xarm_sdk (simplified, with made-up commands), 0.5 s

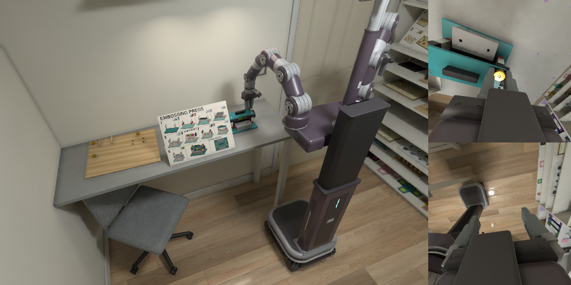R 229 -470 328, 0 0 -100, 0 -100 0, 94. L 518 224 116, 0 0 -100, 15 -99 0, 24. Base. Camera -839 914 1094, 73 -23 -65, -34 -94 -5
right.set_servo_cartesian([229.3, -469.6, 328.4, 179.7, 0.1, 0.1])
right.set_gripper_position(848)
left.set_servo_cartesian([518.4, 223.9, 116.2, 179.8, 0.2, 8.6])
left.set_gripper_position(219)
base.move(0.0, 0.0, 0.0)

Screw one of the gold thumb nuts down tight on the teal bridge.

right.set_servo_cartesian([229.5, -470.0, 328.2, 179.7, 0.1, 0.1])
left.set_servo_cartesian([518.4, 223.9, 116.5, 179.8, 0.2, -8.1])
left.set_gripper_position(182)
base.move(0.0, -0.3, 0.0)
